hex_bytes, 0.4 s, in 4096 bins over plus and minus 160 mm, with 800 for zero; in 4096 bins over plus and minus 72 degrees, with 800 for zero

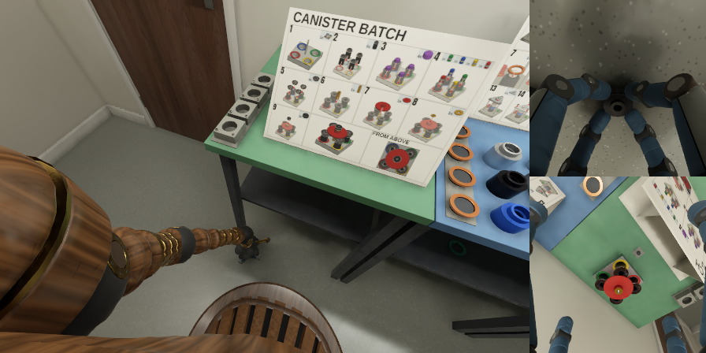R 424 114 539, 0 100 0, -95 0 31, 195, tips 0 -110 179, 109 0 179, 0 109 179, -109 0 179. L -91 1295 383, 0 100 0, 85 0 -53, 32, tips 0 25 178, 25 1 177, 0 -26 178, -26 0 178. Base. Camera 1320, 0 82 57, 100 0 0

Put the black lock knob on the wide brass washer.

8008008008008008000008008008008008008008008008008008008007CA809690800800800E8F800800800800800800800800800800800800800800800
